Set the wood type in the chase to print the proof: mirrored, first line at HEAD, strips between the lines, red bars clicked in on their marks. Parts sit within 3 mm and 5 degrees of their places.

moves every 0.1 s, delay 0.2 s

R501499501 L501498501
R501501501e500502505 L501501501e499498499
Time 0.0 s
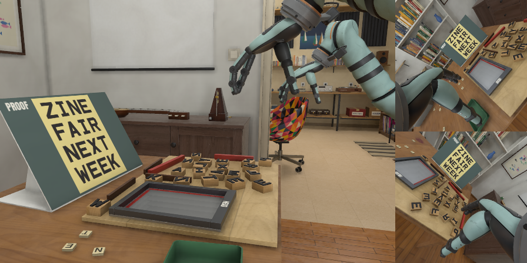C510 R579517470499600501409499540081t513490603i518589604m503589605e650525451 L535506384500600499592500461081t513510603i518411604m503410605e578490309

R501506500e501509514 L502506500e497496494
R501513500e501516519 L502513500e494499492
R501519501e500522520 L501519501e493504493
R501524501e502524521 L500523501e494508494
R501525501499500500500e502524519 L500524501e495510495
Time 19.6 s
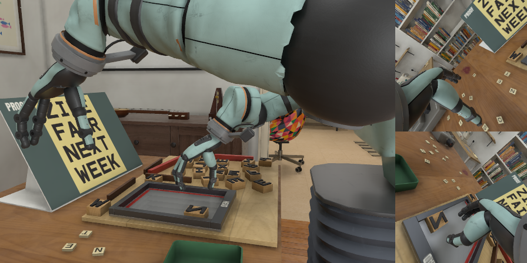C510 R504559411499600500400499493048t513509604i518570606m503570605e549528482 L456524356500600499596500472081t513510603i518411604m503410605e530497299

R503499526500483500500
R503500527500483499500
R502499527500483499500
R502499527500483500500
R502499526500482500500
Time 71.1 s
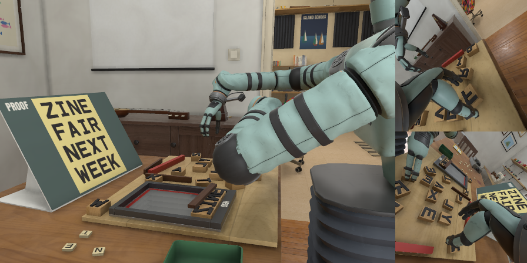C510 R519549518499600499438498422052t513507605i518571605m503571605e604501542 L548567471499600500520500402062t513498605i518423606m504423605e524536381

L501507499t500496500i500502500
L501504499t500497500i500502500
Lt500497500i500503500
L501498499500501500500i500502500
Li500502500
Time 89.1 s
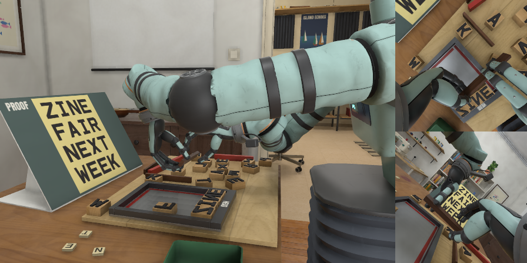C510 R503549440440579509424440526032t513517605i517562605m503562606e574551497 L497550426580558483557418489013t513474605i517448606m503448605e507509363

hold
hold
Rt500503500i500497500m500496500
Rt500506500i500495500m500494500
Ri500495500
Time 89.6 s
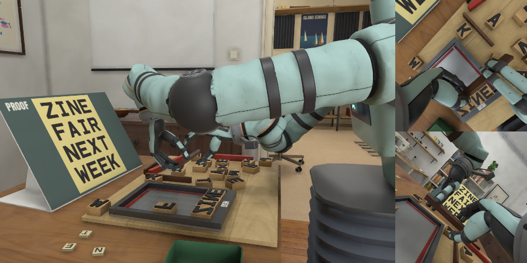C510 R502550440440579509424440526032t513517605i517562605m503562606e574551498 L497549426580558483557418489013t511474604i517448606m503448605e507509363

R501498499500500501500t500505500i500495500m500494500
Rt500505500i500495500m500494500
R501499500i500495500m500494500
Rt500504500i500494500m500494500
Rt500505500i500494500m500494500
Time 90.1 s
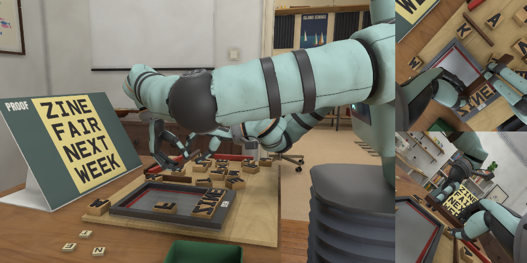C510 R502550440439579509425439526017t513524605i517554606m503553606e574551498 L497549426580558483557418489013t511474604i517448606m503448605e507509363

Rt500505500i500494500m500494500 Lt501488497
Rt500505500i500494500m500494500
Rt500502500i500494500m500498499
Rt500504499i500498499m500498499
Rt500509497i500496498m501497498
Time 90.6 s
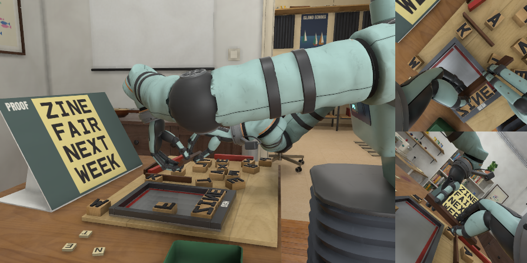C510 R502550440439579509425439526005t513529605i518547606m503546607e574551498 L497549426580558483557418489013t512474604i517448606m503448605e507509363

Rt501513495i500494496m501496497
Ri500494496
Rm500496498
hold
hold
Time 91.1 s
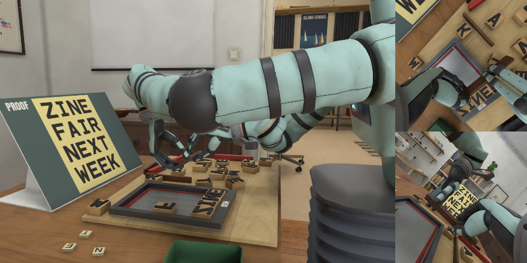C510 R502550440439579509425439526003t513530604i518546606m504546605e574551498 L497549426580558483557418489013t512474605i517448606m503448605e507509363

Lt501491498i500505498m500503499
Lt500497499i500502499m500501499
Lt500501500i500499500m500499500
Lt500501500i500499500
Lt500502500i500498500m500498500
Lt500502500i500497500m500497500
